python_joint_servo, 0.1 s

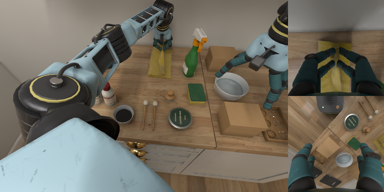R joints 126 -11 -117 61 -42 83 149, 466 93 1121, 0 0 -100, 0 100 0, 112, tips 19 -66 131, 19 66 131, -19 66 131, -19 -66 131. L joints 67 45 -51 38 -123 73 -59, 622 539 923, 26 15 -95, 67 -74 7, 1, tips 20 10 129, 19 -7 128, -19 -8 129, -19 9 129. Torso joints 724. Camera 101 60 1416, 38 46 -80, 77 -63 0
right.servo_j([2.207, -0.185, -2.045, 1.062, -0.736, 1.449, 2.606])
right.gripper.move(0.112)
right.move_thumb(0.019, -0.066, 0.131)
right.move_index(0.019, 0.066, 0.131)
right.move_middle(-0.019, 0.066, 0.131)
right.move_ring(-0.019, -0.066, 0.131)
left.servo_j([1.164, 0.785, -0.885, 0.667, -2.141, 1.281, -1.032])
left.gripper.move(0.001)
left.move_thumb(0.020, 0.010, 0.129)
left.move_index(0.019, -0.007, 0.128)
left.move_middle(-0.019, -0.008, 0.129)
left.move_ring(-0.019, 0.009, 0.129)
torso.move(0.724)

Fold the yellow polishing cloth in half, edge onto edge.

left.servo_j([1.122, 0.767, -0.890, 0.669, -2.160, 1.168, -1.010])
left.gripper.move(0.000)
left.move_thumb(0.019, -0.008, 0.119)
left.move_index(0.019, 0.018, 0.111)
left.move_middle(-0.019, 0.019, 0.111)
left.move_ring(-0.019, -0.019, 0.111)
